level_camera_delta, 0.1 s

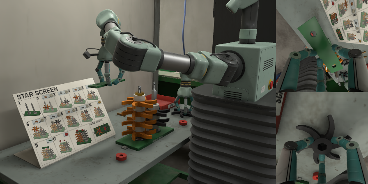R 279 528 1638, 1 100 0, 83 -1 -56, 53, tips 0 -34 147, 30 18 147, -31 18 147. L -113 252 1148, 0 100 0, -80 0 61, 38, tips 0 38 147, 14 -16 142, -15 -16 142. Base. Camera 1331, 0 25 97, 100 -1 0

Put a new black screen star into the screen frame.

R500502500500500500485t500504499i495497498m505497498 L500499500500500500485t500476493i492512494m508512494 B500500500
